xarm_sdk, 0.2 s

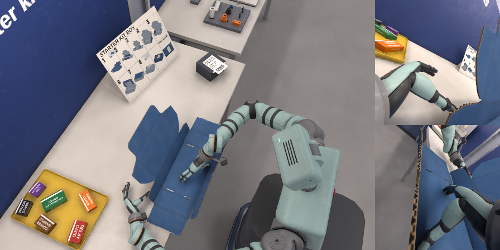R 492 -8 797, 2 1 -100, 58 82 2, 81, tips 13 -31 88, 18 110 90, 3 111 90. L 686 169 844, 0 -98 -18, -100 0 1, 81, tips 13 10 103, 18 -89 104, 3 -90 105. Base. Camera 321 509 2137, 19 -47 -86, -92 -38 0
right.set_servo_cartesian([491.7, -7.6, 797.5, 178.8, 0.4, 144.8])
right.set_gripper_position(850)
right.move_thumb(13.2, -31.4, 88.4)
right.move_index(18.2, 110.3, 89.8)
right.move_middle(3.2, 110.7, 90.4)
left.set_servo_cartesian([685.7, 168.7, 843.7, 178.3, -79.9, -88.5])
left.set_gripper_position(850)
left.move_thumb(13.2, 10.4, 103.3)
left.move_index(17.8, -89.2, 104.2)
left.move_middle(3.5, -89.6, 105.3)
base.move(0.0, 0.0, 0.0)

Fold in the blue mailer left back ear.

right.set_servo_cartesian([492.6, -8.0, 790.1, 179.6, 0.1, 144.5])
right.move_thumb(16.2, -28.4, 91.3)
right.move_middle(0.2, 107.4, 93.0)
left.set_servo_cartesian([667.5, 174.1, 845.8, 165.8, -79.4, -75.7])
left.move_thumb(13.1, 10.4, 103.5)
left.move_index(17.8, -89.3, 104.5)
left.move_middle(3.5, -89.2, 105.1)
